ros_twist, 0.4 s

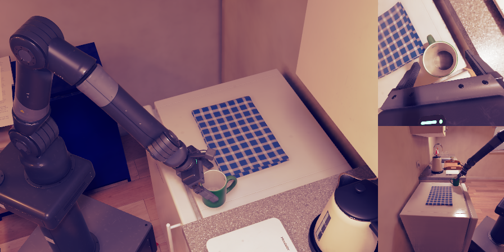R 143 -567 944, 29 -49 -83, -86 -51 0, 110. Camera -564 -896 2038, 59 33 -74, 44 -90 -5

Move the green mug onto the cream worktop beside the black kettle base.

twist: {linear: {x: 0.016, y: -0.032, z: -0.091}, angular: {x: 0.01, y: -0.02, z: 0.00}}
gripper: {position: 0.110}
